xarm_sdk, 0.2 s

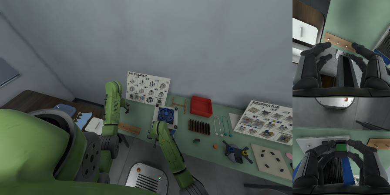R 359 35 91, 11 9 -99, -10 99 8, 29, tips 18 -22 147, 18 22 147, -18 21 146, -18 -26 148. L 438 323 209, 0 0 -100, 37 -93 0, 51, tips 18 33 147, 18 -33 147, -18 -33 147, -18 33 146. Base. Head 17 52. Camera 106 24 887, 59 18 -79, 30 -96 0
right.set_servo_cartesian([358.8, 35.1, 91.0, 175.3, 6.5, -174.7])
right.set_gripper_position(195)
right.move_thumb(18.3, -22.4, 146.7)
right.move_index(18.4, 22.4, 146.5)
right.move_middle(-18.4, 21.2, 146.1)
right.move_ring(-18.4, -25.5, 148.1)
left.set_servo_cartesian([437.7, 323.0, 209.2, -179.9, 0.0, 22.0])
left.set_gripper_position(341)
left.move_thumb(18.3, 33.5, 146.8)
left.move_index(18.4, -33.1, 146.7)
left.move_middle(-18.4, -33.0, 146.7)
left.move_ring(-18.4, 33.3, 146.5)
base.move(0.0, 0.0, 0.0)
head.move(17.2, 51.6)

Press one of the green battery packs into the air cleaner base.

right.set_servo_cartesian([355.4, 35.4, 92.9, 175.0, 9.8, -175.2])
right.set_gripper_position(196)
right.move_thumb(18.3, -22.2, 146.5)
right.move_index(18.4, 22.1, 147.1)
right.move_middle(-18.4, 4.4, 140.4)
right.move_ring(-18.4, -8.5, 143.1)
left.set_servo_cartesian([436.7, 322.8, 209.7, -179.9, -0.1, 22.0])
left.move_thumb(18.3, 33.3, 146.9)
left.move_index(18.4, -33.1, 146.8)
left.move_middle(-18.4, -33.4, 146.8)
left.move_ring(-18.4, 33.8, 146.6)
